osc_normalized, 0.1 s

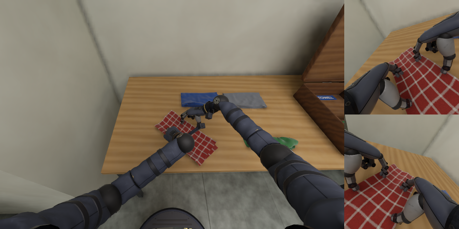R 594 -99 33, -19 15 -97, 51 86 4, 73, tips 15 3 125, 23 91 126, 7 91 125, -10 40 66, -22 39 59. L 506 -28 33, 17 -17 -97, -80 -60 -3, 72, tips 15 -4 124, 24 -90 125, 6 -90 126, -10 -40 66, -21 -39 59. Base. Head 0 50. Camera 128 0 680, 64 0 -77, 0 -100 0

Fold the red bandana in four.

[-0.003, -0.001, -0.002, 0.014, 0.017, -0.014, -0.51, 0.000, 0.000, 0.000, 0.000, 0.000, 0.000, 0.000, 0.000, 0.000, 0.000, 0.000, 0.000, 0.000, 0.000, 0.000, 0.000, 0.002, -0.007, 0.000, 0.000, 0.000, -0.49, 0.000, 0.000, 0.000, 0.000, 0.000, 0.000, 0.000, 0.000, 0.000, 0.000, 0.000, 0.000, 0.000, 0.000, 0.000, 0.000, 0.000, 0.000, 0.000, 0.000]
